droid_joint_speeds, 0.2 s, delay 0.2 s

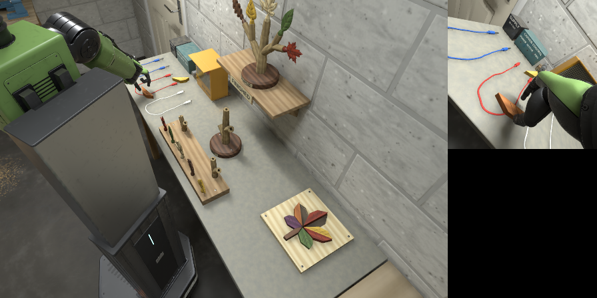R joints 14 38 52 -81 88, 354 -596 57, -17 5 -98, -28 -96 0, 23, tips 15 21 125, 15 73 125, 6 43 74, -10 40 66. Torso joints 912. Base. Camera -615 226 986, 33 -55 -77, -86 -51 0

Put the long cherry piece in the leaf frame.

[-0.03, 0.00, 0.03, 0.02, -0.02, 0.77, 0.000, 0.000, 0.000, 0.000, 0.000, 0.000, 0.000, 0.000, 0.000, 0.000, 0.000, 0.000, 0.000, 0.000, 0.000, 0.00]
